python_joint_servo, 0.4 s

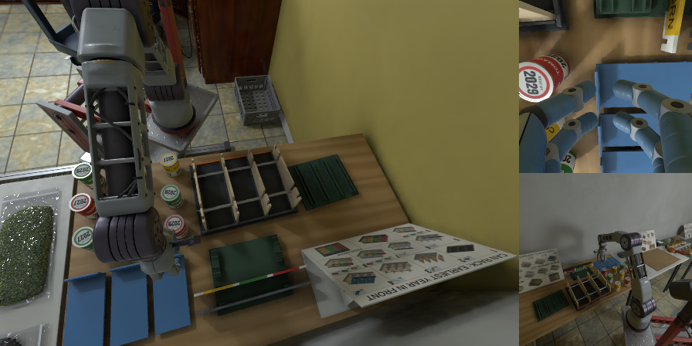R joints 59 27 87 0 66 -3, 622 -505 929, 0 0 -100, 56 -83 0, 16, tips 18 -16 147, 18 15 146, -18 15 146, -18 -16 147. Torso joints 261. Base. Camera 791 -529 1561, -6 47 -88, 93 34 12
arm.servo_j([1.032, 0.479, 1.521, 0.007, 1.144, -0.059])
arm.gripper.move(0.016)
arm.move_thumb(0.018, -0.016, 0.147)
arm.move_index(0.018, 0.015, 0.146)
arm.move_middle(-0.018, 0.015, 0.146)
arm.move_ring(-0.018, -0.016, 0.147)
torso.move(0.261)
base.move(0.000, 0.000, 0.000)

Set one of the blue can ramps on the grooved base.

arm.servo_j([1.060, 0.489, 1.603, 0.007, 1.050, -0.088])
arm.move_thumb(0.018, -0.017, 0.147)
arm.move_index(0.018, 0.016, 0.146)
arm.move_middle(-0.018, 0.016, 0.146)
